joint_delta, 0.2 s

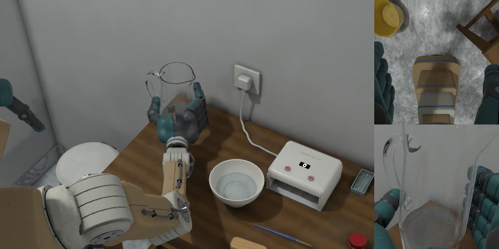R joints 25 24 42 27 22 83, 751 -515 102, 97 -23 0, -23 -97 10, 104, tips 0 -69 181, 43 61 183, 14 61 183, -14 61 183, -43 61 183. L joints 63 -9 59 4 -117 116, 620 -9 229, -1 0 -100, 0 -100 0, 156, tips 0 97 180, 43 -93 183, 14 -93 183, -14 -93 183, -43 -93 183. Torso joints 497. Camera -649 -286 1388, 70 -13 -70, -22 -98 -4

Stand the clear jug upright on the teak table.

R504499491493504506485t500507501i500497500m500497500r500497500l500497500 L500500499500501500500
